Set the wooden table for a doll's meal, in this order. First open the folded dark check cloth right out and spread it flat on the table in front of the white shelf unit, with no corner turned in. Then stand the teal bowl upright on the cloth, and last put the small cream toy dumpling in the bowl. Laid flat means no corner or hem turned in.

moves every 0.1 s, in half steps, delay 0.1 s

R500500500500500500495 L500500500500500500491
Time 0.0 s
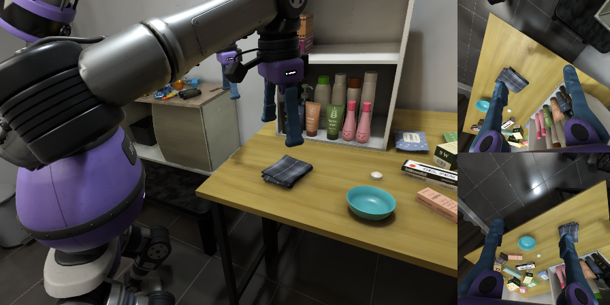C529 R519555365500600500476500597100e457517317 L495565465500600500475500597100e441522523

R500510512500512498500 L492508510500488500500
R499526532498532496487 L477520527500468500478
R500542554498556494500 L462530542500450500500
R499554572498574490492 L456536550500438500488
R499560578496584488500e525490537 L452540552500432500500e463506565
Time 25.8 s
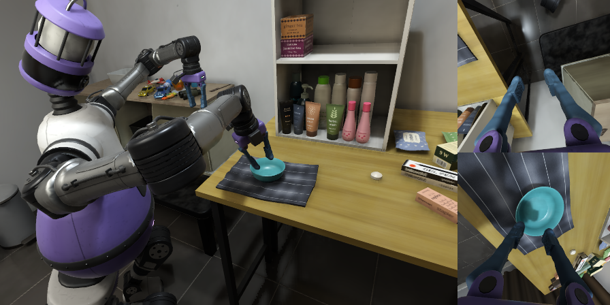C529 R520605424530594514585467541034e473549342 L460586506500600500414500552038e406549562

R604474490512514498504e509506520
R602488490524528495500
R598502492534544493507
R588510492542552492500
R576514495544554492503
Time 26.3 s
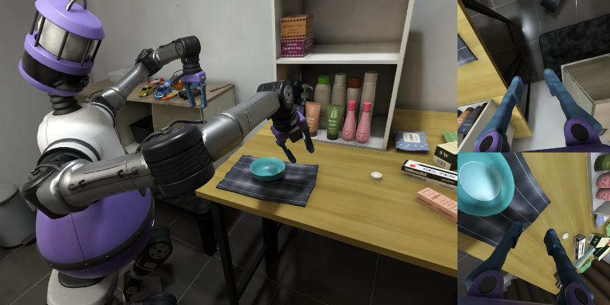C529 R547603422539588527591459504042e476554344 L461586506500600500414500552038e406549562

R570514495544554492500
R570514495544554492503
R570514493544554492500
R568514493544554492504
R568514495544554492500
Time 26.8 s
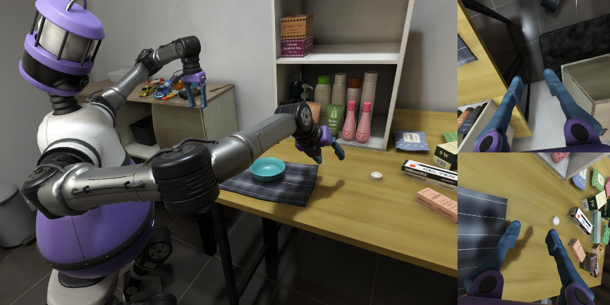C529 R566607420560572535575465444052e477561344 L460586506500600500414500552038e406549562

R570514495544554492503
R570514493546554492500
R570514493544552492503
R566514493540548492500e514526547
R558512494534540493500
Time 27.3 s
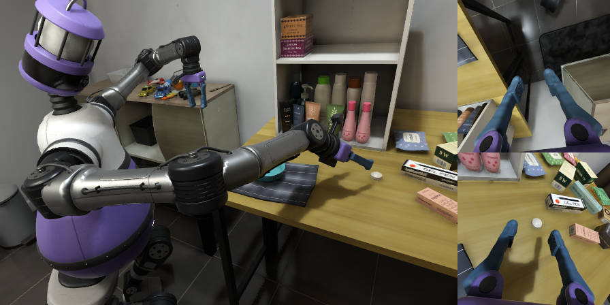C529 R586611418579555526536492407058e481569353 L461586506500600500414500552038e406549562

R534506497520524495500
hold
R500500502
hold
R502502500
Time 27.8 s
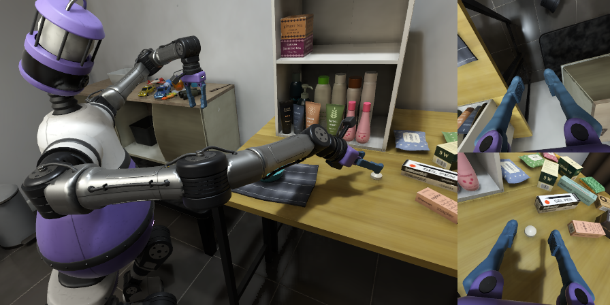C529 R590611418583552522526500403058e481571357 L460586506500600500414500552038e406549562

R512512502
R524524507500500502500
R532534509
R534536509500500502500
R526534507
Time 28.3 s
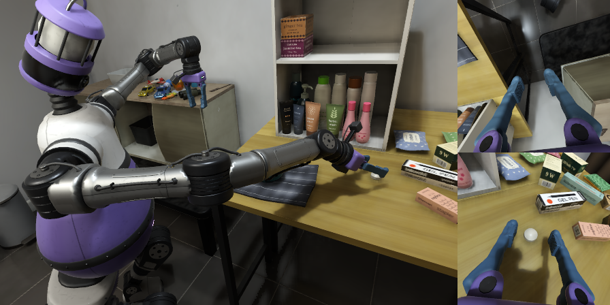C529 R596618419582553522526500403058e482578368 L460586506500600500414500552038e406549562

R518528505
R512524502
R508522502
R504514500
hold
